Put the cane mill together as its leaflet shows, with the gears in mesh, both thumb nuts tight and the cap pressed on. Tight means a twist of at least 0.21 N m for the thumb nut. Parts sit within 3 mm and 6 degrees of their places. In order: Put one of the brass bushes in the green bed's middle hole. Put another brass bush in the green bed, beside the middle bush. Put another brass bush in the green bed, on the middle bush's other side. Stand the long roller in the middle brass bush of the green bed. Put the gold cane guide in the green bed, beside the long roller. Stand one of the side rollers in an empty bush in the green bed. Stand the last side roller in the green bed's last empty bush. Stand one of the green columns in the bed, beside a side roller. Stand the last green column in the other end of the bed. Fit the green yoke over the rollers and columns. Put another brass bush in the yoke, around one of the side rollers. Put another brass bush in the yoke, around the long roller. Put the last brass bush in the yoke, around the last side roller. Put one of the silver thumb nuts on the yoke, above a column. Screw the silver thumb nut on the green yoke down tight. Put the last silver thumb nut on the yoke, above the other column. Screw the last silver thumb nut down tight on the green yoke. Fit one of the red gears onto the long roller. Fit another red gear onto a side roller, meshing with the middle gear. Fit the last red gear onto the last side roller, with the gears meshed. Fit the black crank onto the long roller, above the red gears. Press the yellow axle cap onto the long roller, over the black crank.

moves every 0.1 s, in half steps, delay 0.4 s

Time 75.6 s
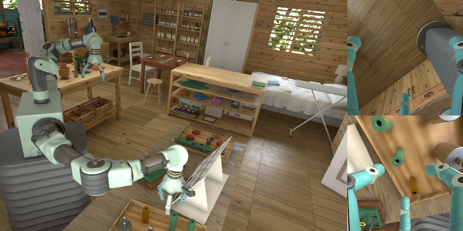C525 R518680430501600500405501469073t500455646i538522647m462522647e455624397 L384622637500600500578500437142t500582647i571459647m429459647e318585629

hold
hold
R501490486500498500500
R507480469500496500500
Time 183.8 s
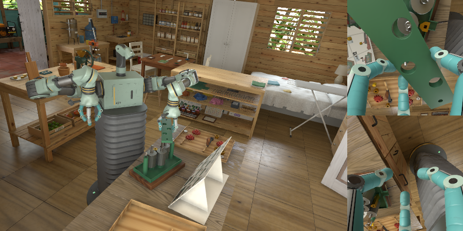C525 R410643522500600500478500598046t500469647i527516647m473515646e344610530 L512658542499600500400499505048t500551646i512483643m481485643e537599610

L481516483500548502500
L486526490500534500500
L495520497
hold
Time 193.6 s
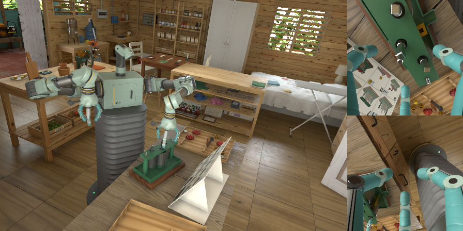C525 R409643522500600500478500598046t500469647i527516647m473515646e345610530 L511671538497600501420497560097t500557647i549472647m451472647e536606605

L608532618502444500500t500496500i496502500
L606530617502442499500t500495500i496502500m504503500
L605530619502442499500t500495500i496502500m504502500
L607530622500442498500t500495500i496503500m505502500
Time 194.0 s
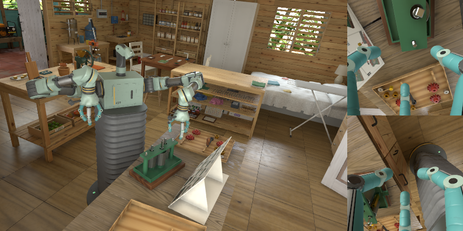C525 R410643523500600500478500598046t500469647i527516647m473515646e345610530 L530670558497600499404498529087t500553647i544475647m456474647e551606626

L611530621500444498500t500495500i496502500m504502500
L614532619502444499500t500495500i496503500m505503500
L614534619502442499500t500495500i496502500
L611534621502442499500t500495500i495503500m505503500
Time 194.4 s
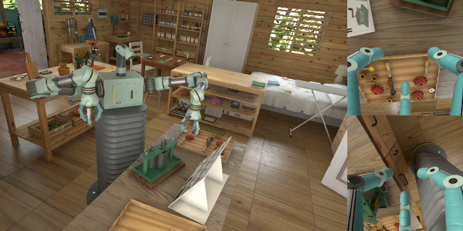C525 R410643522500600500478500598046t500469647i527516647m473515646e345610530 L550676579498600499400498493077t500548647i540477647m460477647e560612650

L611532621502442499500t500495500m503502500
L611532621502442499500t500496499i494503498m506503498
L610532618502442499500t500486496i482510493m518511493
L604532615502444499500t500498500i498501500m503502500
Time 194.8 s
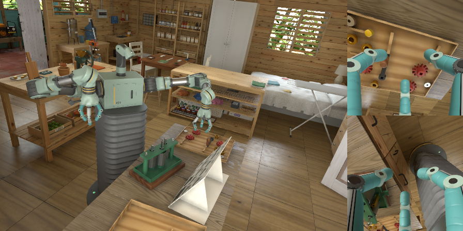C525 R410643523500600499478501598046t500469647i527516647m473515646e345610530 L570682600498600499409498459065t500542647i535480647m466480647e563620672

L596530609502446499500t500490498i488507497m512507497
L586530598502452499500t500501502i505497503m495497503
L560536570500466498500t500500501i500500501m499499501
L532540540500480498500t500503502i506497503m493496503
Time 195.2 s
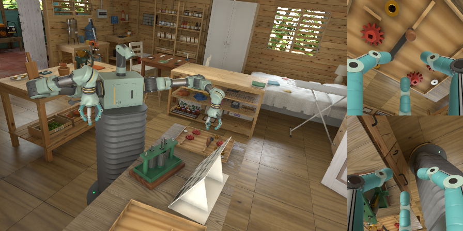C525 R410643523500600499478501598046t500469647i527516647m473515646e345610530 L591689622499600499430498429046t500534645i526485645m474485645e562627687

L511530515
L501512504m497498501
L498500501500500498500
hold
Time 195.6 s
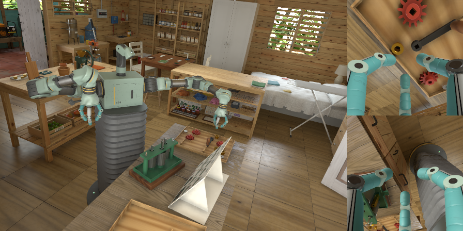C525 R410643523500600499478501598046t500469647i527516647m473515646e345610530 L607695640498600500454499411039t500530646i523486645m477487645e560632693

hold
hold
hold
L495494497
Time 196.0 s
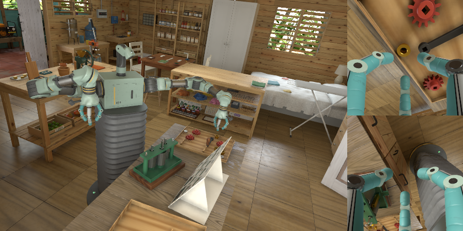C525 R410643522500600500478500598046t500469647i527516647m473515646e345610530 L609700642499600500457500410045t500531647i526485647m473484647e560633693

L493494494
hold
hold
hold
L498498501
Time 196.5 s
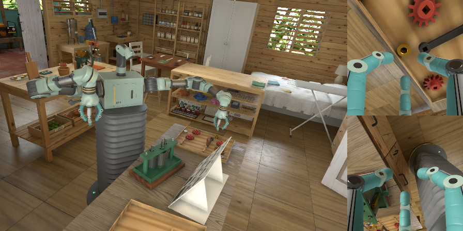C525 R410643523500600499478501598046t500469647i527516647m473515646e345610530 L609699641500600500457500410045t500531647i526485647m473484647e560633693

L495512503
L495530505
L494554507
L496568507
L497568503
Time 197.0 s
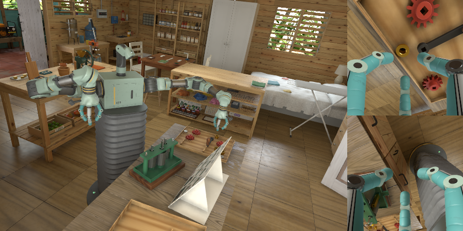C525 R410643523500600499478501598046t500469647i527516647m473515646e345610530 L608699641500600500457500410045t500531647i526485647m473484647e560633693

L498556501
L496540501
L495528503
L495514503
